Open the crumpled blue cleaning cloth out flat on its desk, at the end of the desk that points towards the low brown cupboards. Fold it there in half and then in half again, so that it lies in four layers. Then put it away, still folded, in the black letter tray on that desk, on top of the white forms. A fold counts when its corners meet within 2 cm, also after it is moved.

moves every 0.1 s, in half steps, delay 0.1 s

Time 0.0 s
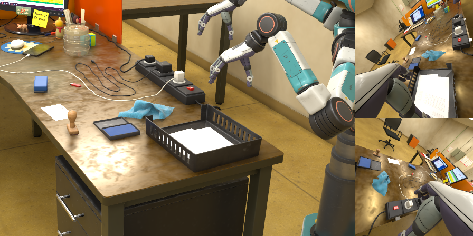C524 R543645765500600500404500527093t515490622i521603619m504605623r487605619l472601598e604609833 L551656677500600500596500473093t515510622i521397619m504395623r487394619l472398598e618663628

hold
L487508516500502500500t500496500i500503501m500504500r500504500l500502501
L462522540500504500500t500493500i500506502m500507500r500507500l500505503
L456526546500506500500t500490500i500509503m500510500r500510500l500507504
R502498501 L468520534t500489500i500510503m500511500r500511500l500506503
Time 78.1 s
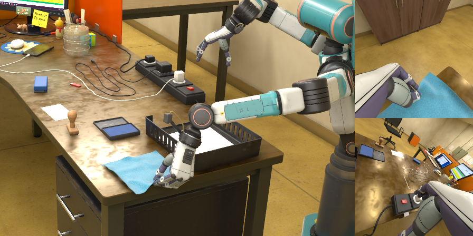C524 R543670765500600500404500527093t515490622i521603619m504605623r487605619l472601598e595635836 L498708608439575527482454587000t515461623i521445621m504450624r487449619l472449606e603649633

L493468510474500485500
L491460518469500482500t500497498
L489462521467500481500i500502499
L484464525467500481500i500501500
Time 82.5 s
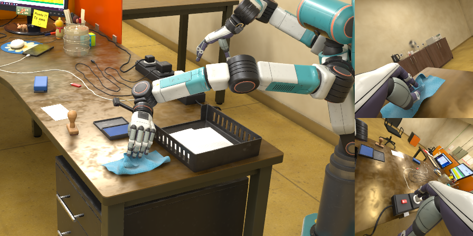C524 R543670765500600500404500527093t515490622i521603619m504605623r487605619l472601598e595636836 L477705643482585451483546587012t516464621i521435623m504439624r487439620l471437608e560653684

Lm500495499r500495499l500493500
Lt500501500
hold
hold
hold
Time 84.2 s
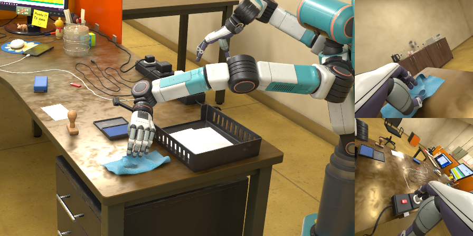C524 R543670765500600500404500527093t515490622i521603619m504605623r487605619l472601598e595636836 L476705644482585451483546587030t515475622i521430623m504430623r487430619l472427608e560653684

L497498486498502503500t500511500i500489500m500489500r500489500l500491498
L500494478497504505500t500512500i500489500m500489500r500489500l500489498
L500496474496504507500t500512500i500489500m500489500r500489500l500489497
L501496472496506507500t500509500i500491500m500491500r500491500
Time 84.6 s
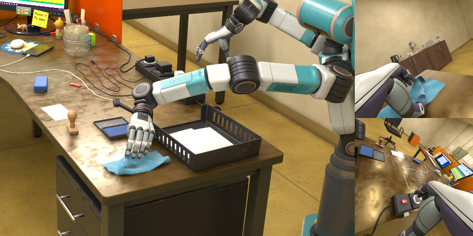C524 R543670765500600500404500527093t515490622i521603619m504605623r487605619l472601598e595636836 L475704639477583450483548586060t515490622i521415623m504415623r487415619l472414605e561653681

L502496471495506508500m500495500
L501496469495506508500t500503500
L497496472495506508500
L491494477495506508500
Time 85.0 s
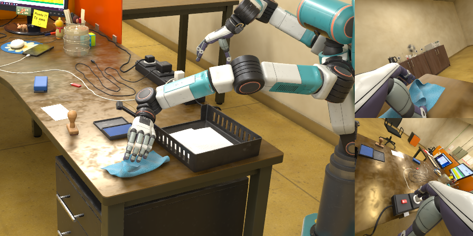C524 R543670765500600500404500527093t515490622i521603619m504605623r487605619l472601598e595636836 L475704633470580448484550585070t515495622i521410623m504410623r487409619l473410604e563651677

L484492480495506508500
L479492481495506508500
L478494483493506510500
L476492485493506510500
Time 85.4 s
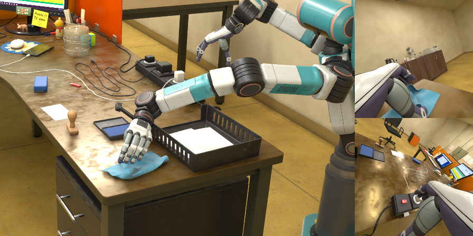C524 R543670765500600500404500527093t515490622i521603619m504605623r487605619l472601598e595636836 L470702629462575446485553584070t515495622i521410623m504410623r487409619l473410604e562654677

L476492485495506508500
L475494486496506507500
L474496488496504507500
L475498491495504508500
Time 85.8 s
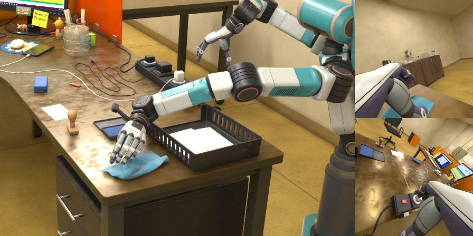C524 R543670765500600500404500527093t515490622i521603619m504605623r487605619l472601598e595636836 L464701625456571445485555582070t515495622i521410623m504410623r487409619l473410604e561660680

L477498492496504507500
L484496495497504505500
hold
hold
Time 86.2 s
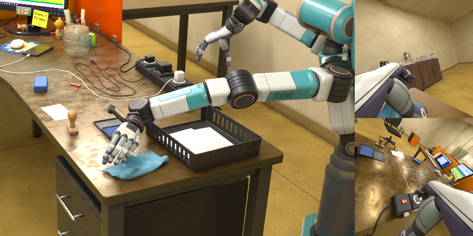C524 R543670765500600500404500527093t515490622i521603619m504605623r487605619l472601598e595636836 L461701624452568445485556582070t515495622i521410623m504410623r487409619l473410604e559665682

hold
L517474506
L533450515501500498500e525400461
L541442514503504495500e536402452
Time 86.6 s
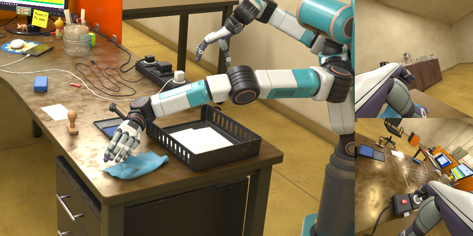C524 R543670765500600500404500527093t515490622i521603619m504605623r487605619l472601598e595636836 L464695626452568445485556582070t515495622i521410623m504410623r487409619l473410604e562654678

L531464511504514486500e540428445
L522480507507524478500e541446443
L520486506508528477500
L523486505508528477500
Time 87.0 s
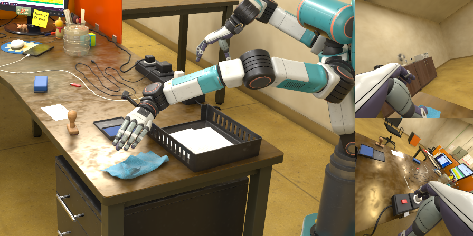C524 R543670765501600500404500527093t515490622i521603619m504605623r487605619l472601598e595636836 L469690628454575453502554584070t515495622i521410623m504410623r487409619l473410604e569643669

L524490504507528474500
L521490504507528474500
L523488505506528476500
L523488505508528477500
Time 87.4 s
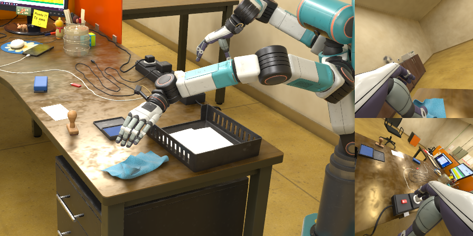C524 R543670765500600500404500527093t515490622i521603619m504605623r487605619l472601598e595636836 L474688630461586466530547583070t515495622i521410623m504410623r487409619l473410604e578636658

L521488504509528475500
L521488504507528474500
L523490505506528476500
L523490505506526476500
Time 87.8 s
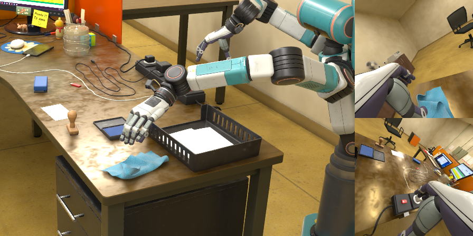C524 R543670765500600500404500527093t515490622i521603619m504605623r487605619l472601598e595636836 L480686631473594480558532575070t515495622i521410623m504410623r487409619l473410604e588633649

L520490506506526476500
L517490506507524478500
L511492502503514488500
hold
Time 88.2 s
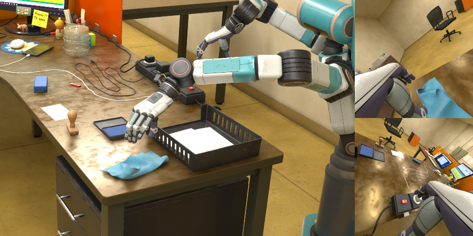C524 R543670765500600500404500527093t515490622i521603619m504605623r487605619l472601598e595636836 L484685632485598487573520565070t515495622i521410623m504410623r487409619l473410604e592633646

hold
L497506505504486500500t500499500i500501500m500501500r500501500
L493512510508472503500t500496500i500504500m500504500r500504500l500503501
L492514512508466503500t500492500i500507500m500508500r500508500l500507502
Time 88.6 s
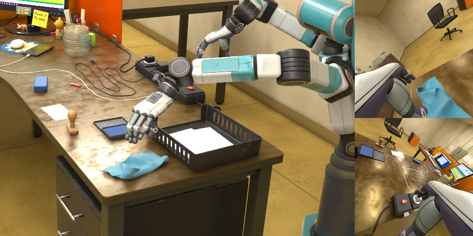C524 R544670765500600500404500527093t515490622i521603619m504605623r487605619l472601598e595636836 L483686633486598488568519571069t515495622i521411623m504411623r487410619l473410604e590633647

L491512511508466503500t500489500i500510500m500510500r500510500l500509503
L491512511508466503500t500490500i500511500m500511500r500511500l500509502
L491512511508466503500m500511500r500511500l500508502
L492512509508466503500t500495500i500506500m500505500r500505500l500508501
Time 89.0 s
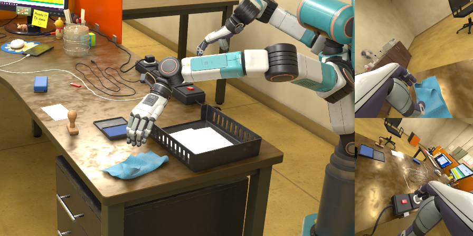C524 R543670765500600500404500527093t515490622i521603619m504605623r487605619l472601598e595636836 L481689636487599490547515587047t515484622i521422623m504422623r487421619l472420607e583633655

L493512510508466503500t500496500i500505500m500505500r500505500
L492512512508466503500t500494500
L491512511508468503500t500503500i499500500m500502500
L492514509508468503500t500496499i500505500m500503500
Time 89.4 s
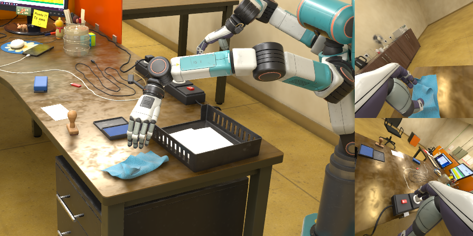C524 R543670765500600500404500527093t515490622i521603619m504605623r487605619l472601598e595636836 L479692638487599494520509598035t515478622i521428623m504429623r487428619l472426607e573636665

L492514509508466503500t500498500i500501500m500501500
L493512510508466503500t500494499
L495514508508468503500t500498500m500499500l500501500
L495520508506472502500
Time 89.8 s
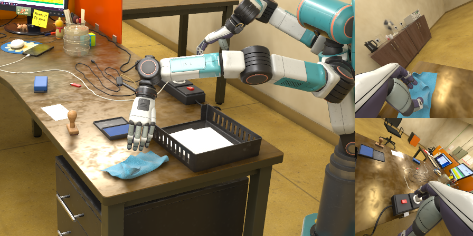C524 R543670765500600500404500527093t515490622i521603619m504605623r487605619l472601598e595636836 L477696640486599497494503600031t515475622i521429623m504430623r487428619l472427607e566643674

L495524508504478500500l500500501
L497530505
L499536502
L500540500
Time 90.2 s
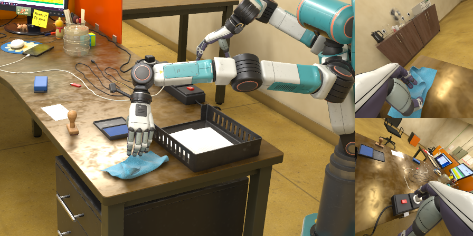C524 R543670765500600500404500527093t515490622i521603619m504605623r487605619l472601598e595636836 L477702642486599497485501599032t515476622i521429623m504429623r487428619l472427608e562650680

L500538500
L500522500
hold
L502498501
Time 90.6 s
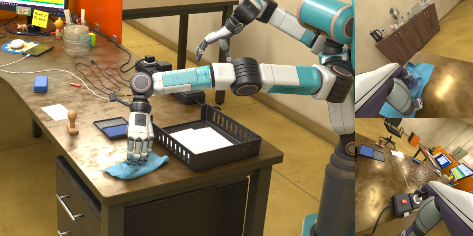C524 R543670765500600500404500527093t515490622i521603619m504605623r487605619l472601598e595636836 L476708642486599497485501599032t515476622i521429623m504429623r487428619l472427608e562653679

hold
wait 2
L500500500
L501502498
hold
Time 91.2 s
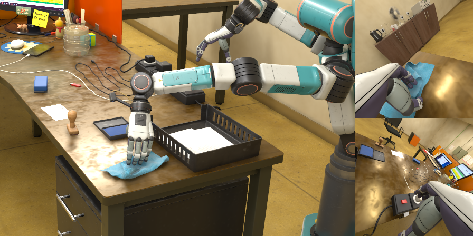C524 R543670765500600500404500527093t515490622i521603619m504605623r487605619l472601598e595636836 L476708642486599497485501599032t515476622i521429623m504429623r487428619l472427608e562653679

L502502501
hold
Lm500499500
hold
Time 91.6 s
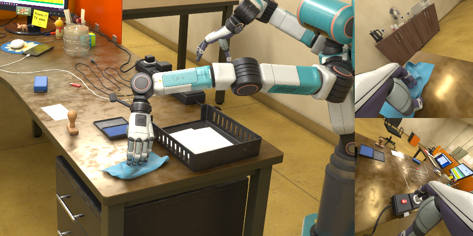C524 R543670765500600500404500527093t515490622i521603619m504605623r487605619l472601598e595636836 L477709642486599497485501599032t515476622i521429623m504429623r487428619l472427608e562653679

hold
L501500498506498502500
L500500496512498503500
L500500496512500503500
hold
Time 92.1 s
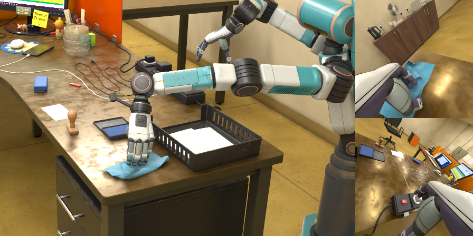C524 R543670765500600500404500527093t515490622i521603619m504605623r487605619l472601598e595636836 L477708641485599502484496599031t515476622i521429623m504430622r487428619l472427608e562654678

hold
Lt500499500m500500501r500502500
L501502498t500496500i500503500m500503500r500505500l500503500
Lm500504500r500505500
L500502496t499496500i500503500m500504500r500505500l500503500
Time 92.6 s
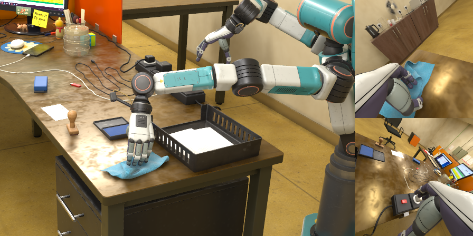C524 R543670765500600500404500527093t515490622i521603619m504605623r487605619l472601598e595636836 L477708641484599504484494599030t516475622i521429623m504430622r487430619l472427608e562653677

L500502496t499496500i500503500m500503500r500505500l500504500
L502502494t500496500i500503500m500503501r500505500l500504500
L502500494t500496500i500504500m500503501r500505500l500504500
L502500494t500496500i500504500m500503501r500505500l500505500
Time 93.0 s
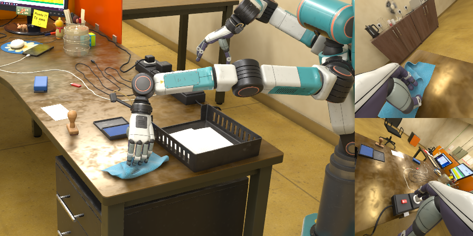C524 R543670765500600500404500527093t515490622i521603619m504605623r487605619l472601598e595636836 L477708640484599504484494599020t515470622i521433623m504435622r487436620l472432608e562654677

L502502494t500496500i500504500m500504501r500505500l500506500
L502502494t500496500i500504499m500504500r500505500l500506500
L502502494t500496500i500504499m500504500r500505500l500506500
L502502494t500496500m500504500r500505500l500506499
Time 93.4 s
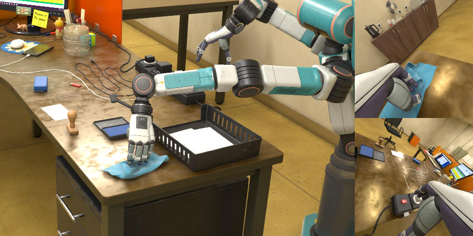C524 R543670765500600500404500527093t515490622i521603619m504605623r487605619l472601598e595636836 L477708639484599504485494599010t515465622i521439622m504442622r487443620l472439608e562654676

L502502494t500496500m500504500r500506500l500506499
Lt500496500i500499500m500503501r500506500
Lt500496500m500503501r500506500l500501500
Lt500495500m500503501
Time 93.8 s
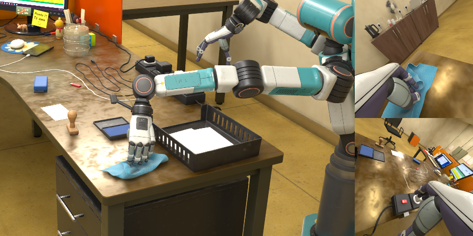C524 R543670765500600500404500527093t515490622i521603619m504605623r487605619l472601598e595636836 L477709638484599504484494599003t515461622i521441622m504446622r487449620l472446607e563654676

Lt499495500i500498501m500505500l501501500
Lt499494499i500495501m500506500l501505499
Lt499493499i500495501m500501499
Lt500493498i500501500m500503499r500496500l500499500
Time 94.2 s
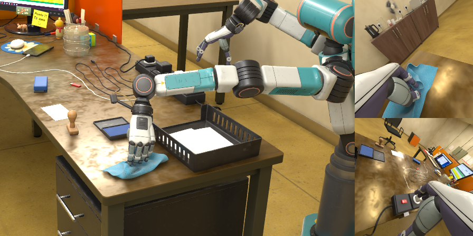C524 R544670765500600500404500527093t515490622i521603619m504605623r487605619l472601598e595636836 L477708638484599504484494599002t516460623i521438623m504448624r487453620l472447607e563654676

Lt500488495i500506499m500505497r500497500l500498500
Lt501484492i500509498m500507497
Lt501484492i500508498
hold
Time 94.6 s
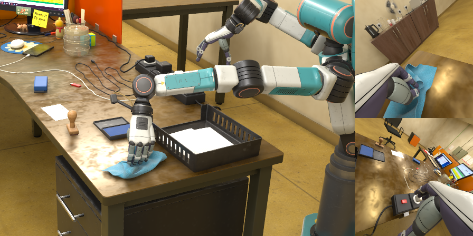C524 R543670765500600500404500527093t515490622i521603619m504605623r487605619l472601598e595636836 L477709638484599504485494599000t516451620i521440622m504451623r487450620l473447606e563654676

hold
Lt501491496m501503499
hold
L501484503t500494497i499503499m501500500r500497501l499498501
L501446506500502500500t498515504i500488501m499481504r499480505l496484502
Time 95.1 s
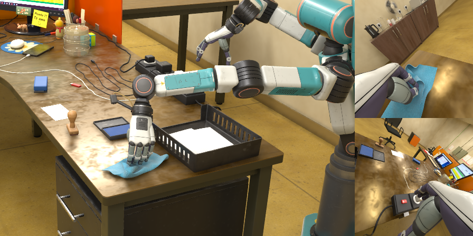C524 R543670765500600500404500527093t515490622i521603619m504605623r487605619l472601598e595636836 L477708638485599504484494599000t517450620i521440622m504453622r487450620l472447606e563654676

L501428510499508497500t498545505i500468500m499461504r498459503l497465498
L499452509499522494500t498557503i500464498m499451501r499454500l499460494
L496484507497532491500t500546499i500468495r502468497l502470492
L496496507495536490500t500525496i500483496m501480497r502482496l502486495
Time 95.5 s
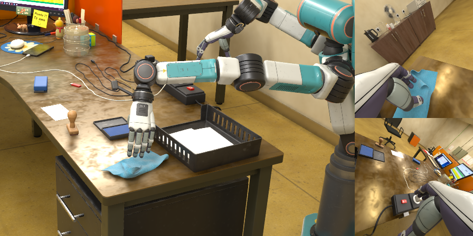C524 R544670765500600500404500527093t515490622i521603619m504605623r487605619l472601598e595636836 L477698640487599504492495600054t515485626i521413623m503418627r485414624l469417606e564648676

L493494510497536491500m501489498r501491497l502491495
L492496512497536491500t500504499
L493498510498536489500m500496499r500497499
L492498512498536489500
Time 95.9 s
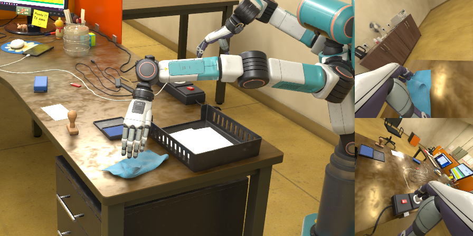C524 R543670765500600500404500527093t515490622i521603619m504605623r487605619l472601598e595636836 L476697641496600503519498598093t515509622i521396619m504396624r487395620l471400599e566645673

L492498512497536491500
L492498512497536491500
L492498512497536491500
L494498513497536491500
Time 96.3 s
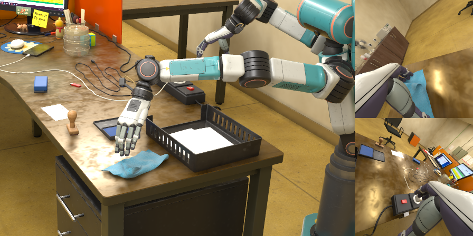C524 R543670765500600500404500527093t515490622i521603619m504605623r487605619l472601598e595636836 L475697644505600501545497589093t515510622i521396619m504395623r487394619l472398598e567644671

L495498511497530493500
L498498503498516496500
hold
hold
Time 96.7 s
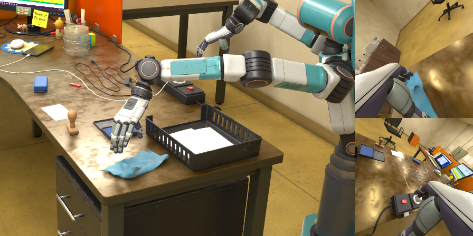C524 R543670765500600500404500527093t515490622i521603619m504605623r487605619l472601598e595636836 L474697646510599496563496578093t515510622i521396619m504395623r487394619l472398598e568644670

hold
Li500499500
Lt500506499i500493497m500496498r500499500
Lt497516495i500486493m500487493r500492496l500497498
Lt498522489i500478484m500483489r500484490l498489492
Lt500520486i500480483m500478483r500481486l497482484
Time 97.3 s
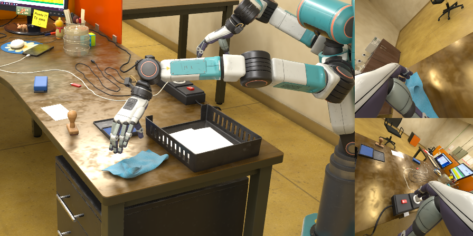C524 R543670765500600500404500527093t515490622i521603619m504605623r487605619l472601598e595636836 L474697646510599497563496578093t515516621i521390616m504390621r487392619l472398598e568644670

Lt501515487r500482485l497482482
Lt500507492i500494493m500490491r500491491l499489488
Lr500494494
Lt500501498r500497496l499498496
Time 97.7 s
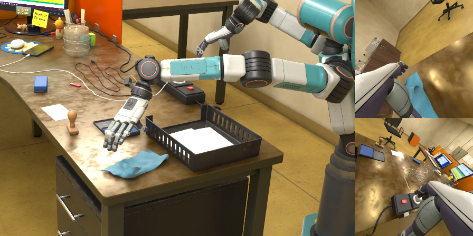C524 R543670765500600500404500527093t515490622i521603619m504605623r487605619l472601598e595636836 L474697646510599497563496578093t514537606i522370599m504368604r487371602l469378579e568644670

L502506501t501498500i500504503m500504503r500504504l501503504
L502528501t501494503i500507507m500508507r500509508l502506507
L502546501500498500500t501491506i500510509m500511509r500512510l503509510
L500546500t500491509i500510509m500506505r500505504l501504504
